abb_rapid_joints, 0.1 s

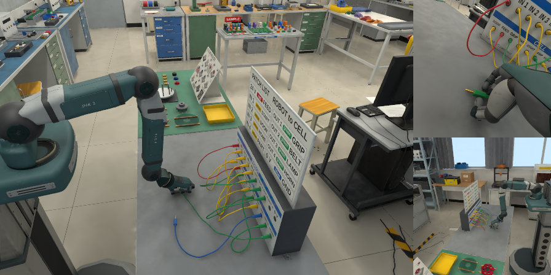R joints -7 75 113 -46 18, 502 83 -1, 2 20 -98, 99 -13 0, 12, tips 17 28 107, 17 67 108, 6 43 74. Torso joints 822. Base. Camera 333 -722 889, 27 77 -58, 95 -32 1
MoveAbsJ [-7.4,75.1,112.8,-46.3,18.5], vmax, fine, tool0;
g_MoveTo 12.4;
Set_thumb [17.1,27.5,107.0];
Set_index [17.4,66.6,107.7];
Set_middle [6.1,43.2,74.2];
Set_torso [822.0];
Set_base [0.0,0.0,0.0];

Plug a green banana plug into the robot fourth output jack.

MoveAbsJ [-7.8,75.6,112.3,-46.4,18.7], vmax, fine, tool0;
g_MoveTo 12.7;
Set_thumb [17.1,27.5,106.0];
Set_index [17.4,65.8,107.7];
Set_middle [6.1,43.3,74.4];
